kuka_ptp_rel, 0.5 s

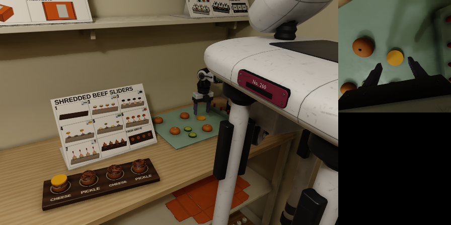R joints 56 95 -94 88 -85 86 -152, 796 -122 54, 1 0 -100, 6 -100 0, 71. Torso joints 649. Base. Camera -354 518 673, 84 -32 -43, -35 -94 2

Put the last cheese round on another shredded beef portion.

PTP_REL {A1 -0.10, A2 -1.97, A3 -1.95, A4 -0.07, A5 -1.88, A6 -2.05, A7 0.07}
